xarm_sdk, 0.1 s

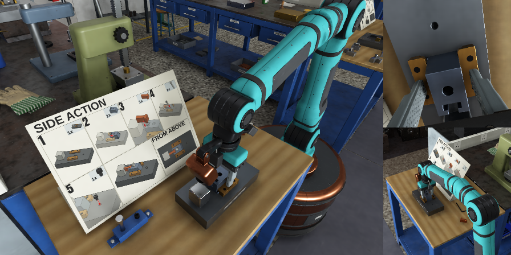R 673 -277 71, 0 -1 -100, 40 92 0, 58. Base. Camera 1114 -205 603, -72 -27 -64, -36 93 3
arm.set_servo_cartesian([672.9, -276.5, 70.8, -179.7, 0.1, 156.5])
arm.set_gripper_position(448)
base.move(0.0, 0.0, 0.0)

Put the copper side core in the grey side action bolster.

arm.set_servo_cartesian([672.3, -276.0, 79.8, -179.7, 0.2, 156.6])
